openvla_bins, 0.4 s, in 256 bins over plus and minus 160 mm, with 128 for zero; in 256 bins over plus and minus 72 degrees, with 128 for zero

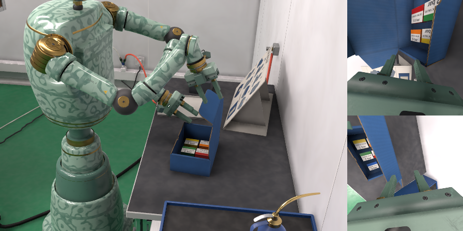R 139 -64 1593, 42 83 36, 88 -27 -39, 48. L 77 5 1858, 83 56 8, -43 53 74, 50. Base. Camera 1912, 3 -86 -51

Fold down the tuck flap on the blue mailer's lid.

137 133 129 131 122 138 111 128 128 128 128 128 128 119 128 128 128
